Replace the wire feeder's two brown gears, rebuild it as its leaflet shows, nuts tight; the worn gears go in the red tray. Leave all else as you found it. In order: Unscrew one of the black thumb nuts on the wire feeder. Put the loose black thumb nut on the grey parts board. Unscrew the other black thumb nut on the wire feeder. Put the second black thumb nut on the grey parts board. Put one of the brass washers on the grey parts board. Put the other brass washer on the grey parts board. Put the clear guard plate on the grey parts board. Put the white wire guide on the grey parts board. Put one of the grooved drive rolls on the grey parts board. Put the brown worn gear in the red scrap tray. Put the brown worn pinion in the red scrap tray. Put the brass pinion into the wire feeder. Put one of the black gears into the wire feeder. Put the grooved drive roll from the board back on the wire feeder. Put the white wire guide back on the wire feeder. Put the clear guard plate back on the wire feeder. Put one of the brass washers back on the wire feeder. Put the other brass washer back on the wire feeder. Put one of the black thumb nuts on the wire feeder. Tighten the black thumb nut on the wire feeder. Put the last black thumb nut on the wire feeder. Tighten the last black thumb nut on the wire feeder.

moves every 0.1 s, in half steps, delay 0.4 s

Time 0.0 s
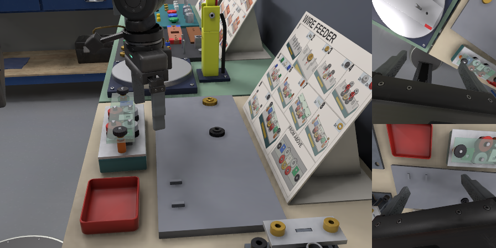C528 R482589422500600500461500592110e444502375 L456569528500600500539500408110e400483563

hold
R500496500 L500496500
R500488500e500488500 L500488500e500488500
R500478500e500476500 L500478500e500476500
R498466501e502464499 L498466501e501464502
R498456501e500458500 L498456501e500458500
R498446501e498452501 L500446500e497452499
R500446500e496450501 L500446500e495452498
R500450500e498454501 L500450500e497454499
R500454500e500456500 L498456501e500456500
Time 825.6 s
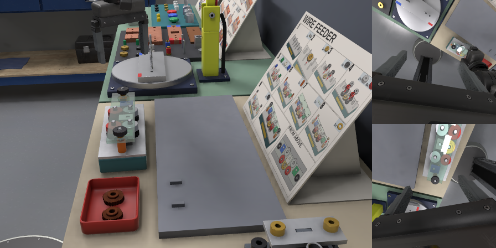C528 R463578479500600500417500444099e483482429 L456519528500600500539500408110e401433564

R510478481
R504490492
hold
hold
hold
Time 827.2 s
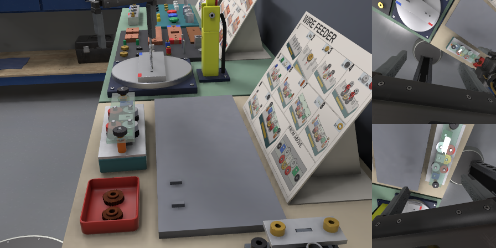C528 R467568470500600500417500444110e480476415 L456519528500600500539500408110e401433564

hold
hold
hold
hold
hold
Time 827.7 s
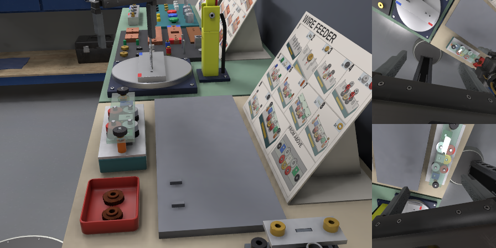C528 R467568470501600500417500444110e480476415 L456519528500600500539500408110e401433564

done
